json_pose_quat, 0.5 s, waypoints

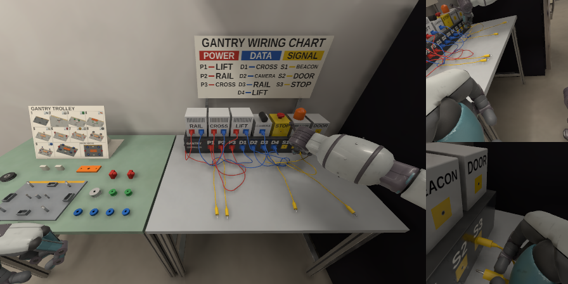R 833 -488 49, 44 1 -90, 3 -100 0, 0, tips 25 42 134, 27 69 137, 8 56 78. L 301 409 144, -22 -14 -97, -51 86 0, 12, tips 24 -35 133, 26 -81 136, 9 -54 93. Base. Head 0 37. Camera 204 0 604, 80 0 -60, 0 -100 0
{"right": {"position": [0.833, -0.488, 0.049], "rotation": [0.003, -0.974, -0.017, -0.226], "gripper": 0.000, "thumb": [0.025, 0.042, 0.134], "index": [0.027, 0.069, 0.137], "middle": [0.008, 0.056, 0.078]}, "left": {"position": [0.301, 0.409, 0.144], "rotation": [0.126, 0.261, -0.956, 0.037], "gripper": 0.012, "thumb": [0.024, -0.035, 0.133], "index": [0.026, -0.081, 0.136], "middle": [0.009, -0.054, 0.093]}, "base": [0.000, 0.000, 0.000], "head": [0.000, 0.647]}

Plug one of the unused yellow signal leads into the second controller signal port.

{"right": {"position": [0.843, -0.486, 0.048], "rotation": [0.002, -0.979, -0.012, -0.205], "thumb": [0.027, 0.052, 0.129], "index": [0.029, 0.059, 0.131]}, "head": [-0.003, 0.647]}
